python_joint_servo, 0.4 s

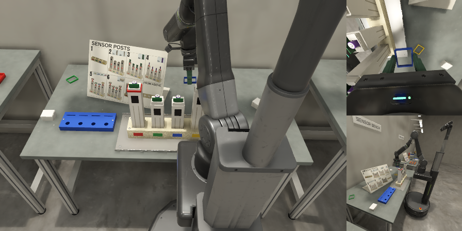R joints -21 37 96 -3 55 115, 481 79 230, -12 -9 -99, 99 -5 -11, 46. Torso joints 499. Base. Camera -431 152 926, 70 0 -72, 2 -100 2
arm.servo_j([-0.359, 0.652, 1.672, -0.051, 0.957, 2.010])
arm.gripper.move(0.046)
torso.move(0.499)
base.move(0.000, 0.000, 0.000)

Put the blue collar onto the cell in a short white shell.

arm.servo_j([-0.541, 0.485, 1.795, -0.024, 1.047, 2.148])
arm.gripper.move(0.036)
